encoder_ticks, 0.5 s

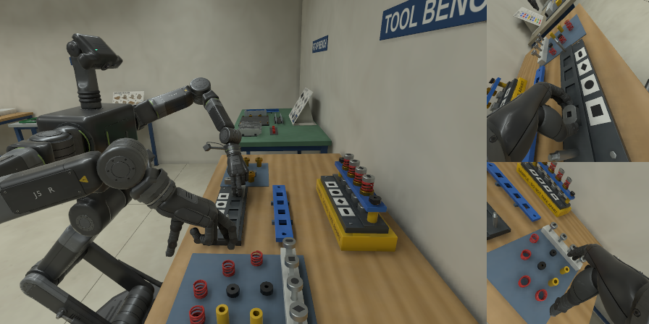R joints 88 85 -74 104 91 -64 3, 458 -423 1022, 0 0 -100, 96 30 0, 96, tips 15 -12 123, 23 106 124, 6 106 125, -10 40 66, -21 39 60. L joints -66 144 45 103 127 -20 -39, 466 95 886, 6 0 -100, -27 96 -2, 33, tips 15 -22 125, 25 -70 126, 6 -71 126, -10 -43 56, -22 -42 51. Torso joints 279. Base. Camera 591 -853 1359, -9 93 -35, 100 8 -4
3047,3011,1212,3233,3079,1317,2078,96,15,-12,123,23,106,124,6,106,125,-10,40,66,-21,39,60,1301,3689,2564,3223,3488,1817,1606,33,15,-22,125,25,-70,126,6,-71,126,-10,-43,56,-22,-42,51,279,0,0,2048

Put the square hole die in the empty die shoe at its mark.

3043,3010,1209,3231,3077,1322,2077,96,15,-12,123,23,106,124,6,106,125,-10,40,67,-21,39,60,1290,3711,2555,3179,3610,1786,1506,18,19,-56,113,22,-52,120,5,-53,119,-11,-43,56,-22,-42,51,281,0,0,2048
